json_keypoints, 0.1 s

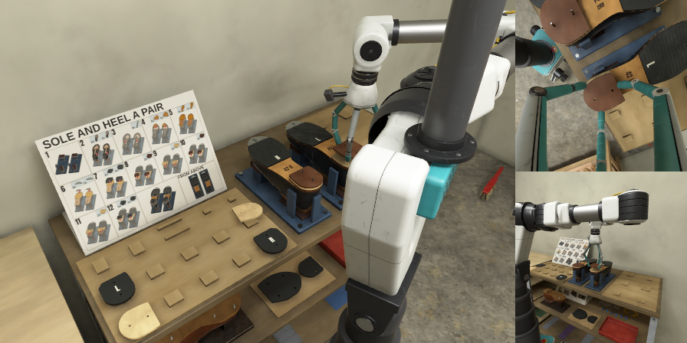R 223 -401 163, 2 -1 -100, 20 -98 1, 69, tips 0 -39 199, 36 21 199, -36 22 199. Base. Camera -67 510 823, 42 -66 -62, -84 -54 0
{"arm": {"points": [221.0, -400.2, 282.6, 213.9, -357.8, 162.0, 232.1, -445.1, 163.2], "thumb": [0.0, -39.1, 198.8], "index": [36.1, 21.1, 199.3], "middle": [-36.2, 21.6, 199.3]}, "base": [0.0, 0.0, 0.000]}

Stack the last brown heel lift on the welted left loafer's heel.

{"arm": {"points": [221.5, -400.5, 277.4, 215.9, -365.4, 156.9, 231.1, -438.3, 158.0], "thumb": [0.0, -21.9, 195.5], "index": [11.1, 8.1, 193.3], "middle": [-11.5, 8.1, 194.2]}, "base": [0.1, 0.0, 0.000]}
